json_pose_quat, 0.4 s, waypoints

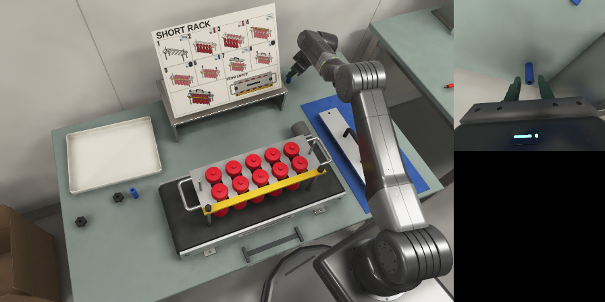R 824 -281 60, 38 15 -91, -38 93 0, 36. Base. Camera 130 457 1082, 43 -26 -87, -50 -86 1
{"arm": {"position": [0.824, -0.281, 0.060], "rotation": [0.204, -0.188, 0.960, 0.041], "gripper": 0.036}, "base": [0.000, 0.000, 0.000]}

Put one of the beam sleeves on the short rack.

{"arm": {"position": [0.823, -0.280, 0.044]}}
